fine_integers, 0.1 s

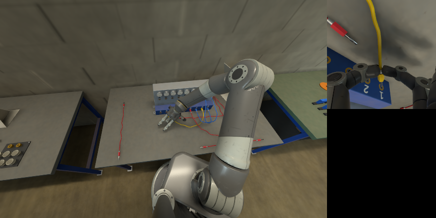R 454 318 851, 4 28 -96, -96 28 4, 2, tips 0 -15 157, 30 119 162, 0 10 160, -30 115 165. Base. Head 24 56. Camera 4 185 1698, 51 22 -83, 40 -92 0
45369,31761,85115,-17454,23444,3027,188,0,-1482,15723,3034,11888,16219,0,1035,16028,-3034,11501,16456,0,0,0,4118,9859

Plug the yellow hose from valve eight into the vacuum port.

46606,28302,87141,-15459,24323,2571,0,0,-1250,15608,3034,11920,16208,0,564,15788,-3034,11499,16456,0,0,-1,4109,9859
